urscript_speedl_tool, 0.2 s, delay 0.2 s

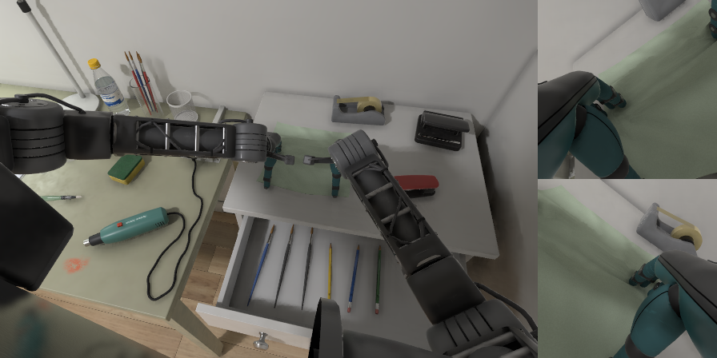R 140 651 493, 0 100 0, 22 0 97, 96, tips 15 -16 122, 21 109 123, 4 119 123, -13 107 122. L -26 651 524, 0 100 1, -22 0 -98, 96, tips 15 16 122, 21 -108 123, 5 -117 124, -13 -106 122. Base. Camera 1523, -4 80 59, 100 5 0

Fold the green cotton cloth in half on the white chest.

speedl(in_tool([0.000, 0.000, 0.000, 0.00, 0.00, 0.00]), a=5) # right
rq_move(7) # right
set_thumb([0.000, 0.006, 0.003]) # right
set_index([0.000, -0.009, 0.008]) # right
set_middle([0.004, -0.021, 0.002]) # right
set_ring([0.000, 0.000, 0.000]) # right
speedl(in_tool([0.000, 0.000, 0.000, 0.00, 0.00, 0.00]), a=5) # left
rq_move(0) # left
set_thumb([0.000, 0.000, 0.000]) # left
set_index([0.000, 0.000, 0.000]) # left
set_middle([0.000, 0.018, 0.001]) # left
set_ring([0.000, 0.000, 0.000]) # left
set_base([0.000, 0.000, 0.00])
